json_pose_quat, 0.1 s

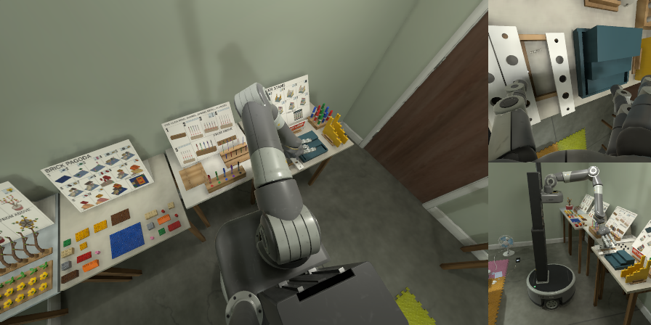R 529 -391 854, 25 -41 -88, -4 -91 41, 152, tips 0 -92 176, 30 124 157, 0 91 178, -30 122 159. Base. Head -20 58. Camera 4 133 1830, 50 -18 -85, -34 -94 0
{"arm": {"position": [0.529, -0.391, 0.854], "rotation": [0.212, 0.969, 0.006, 0.126], "gripper": 0.152, "thumb": [0.000, -0.092, 0.176], "index": [0.030, 0.124, 0.157], "middle": [0.000, 0.091, 0.178], "ring": [-0.030, 0.122, 0.159]}, "base": [0.000, 0.000, 0.000], "head": [-0.347, 1.013]}

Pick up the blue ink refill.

{"arm": {"position": [0.524, -0.389, 0.853], "rotation": [0.215, 0.969, 0.008, 0.124], "thumb": [0.000, -0.093, 0.176], "middle": [0.000, 0.090, 0.178], "ring": [-0.030, 0.126, 0.156]}}
